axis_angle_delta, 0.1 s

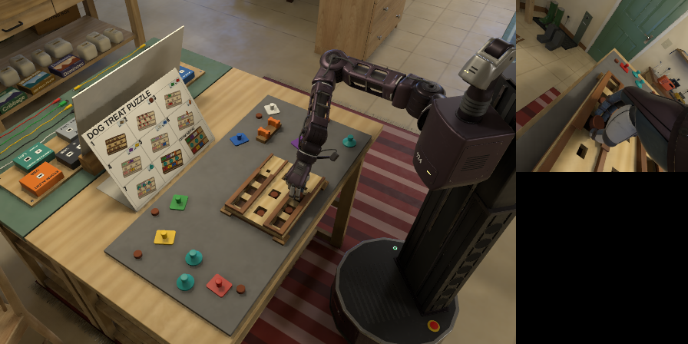R 447 -91 54, 0 0 -100, 71 70 0, 20, tips 12 22 104, 20 55 105, 5 55 106, -8 36 47, -18 35 43. Base. Camera 759 761 1120, -14 -67 -73, -98 21 0

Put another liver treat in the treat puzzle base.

position: -0.1 0.0 0.0; gripper: 2.4; thumb: 0.0 -0.1 0.0; index: 0.0 0.2 0.0; middle: 0.0 0.2 0.0; ring: 0.0 -0.1 0.1; little: 0.0 0.0 0.0
base: 0.0 0.0 0.0
